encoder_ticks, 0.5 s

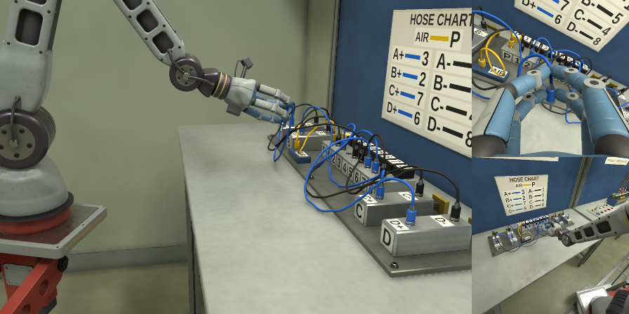R joints 65 10 135 8 -33 58, 542 -541 184, 32 -86 -39, -77 -48 42, 0, tips 19 -7 147, 18 9 147, -18 12 146, -18 -12 146. Torso joints 330. Base. Camera -469 -620 402, 93 18 -32, 19 -98 0
2784,2164,3589,2142,1674,2709,0,19,-7,147,18,9,147,-18,12,146,-18,-12,146,330,0,0,2048

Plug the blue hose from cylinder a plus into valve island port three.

2727,2434,3471,2174,1263,2983,0,19,7,140,18,-12,138,-18,-3,139,-18,2,140,330,0,0,2048
